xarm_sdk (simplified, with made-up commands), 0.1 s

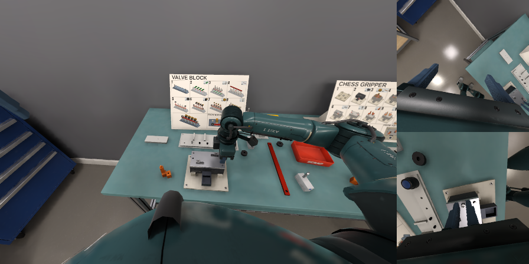R 394 -164 936, 0 0 -100, -97 23 0, 15. L 403 401 1209, 24 8 -97, 34 -94 0, 110. Base. Head -10 45. Camera 109 -14 1394, 70 -12 -71, -17 -98 0
right.set_servo_cartesian([393.9, -164.4, 935.8, -180.0, 0.1, -103.1])
right.set_gripper_position(119)
left.set_servo_cartesian([402.8, 400.6, 1209.5, 179.8, -14.9, 19.9])
left.set_gripper_position(850)
base.move(0.0, 0.0, 0.0)
head.move(-10.1, 45.0)

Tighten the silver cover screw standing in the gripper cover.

right.set_servo_cartesian([393.9, -164.5, 933.8, -180.0, 0.1, -77.3])
right.set_gripper_position(118)
left.set_servo_cartesian([403.3, 400.1, 1209.5, 179.8, -14.9, 19.9])
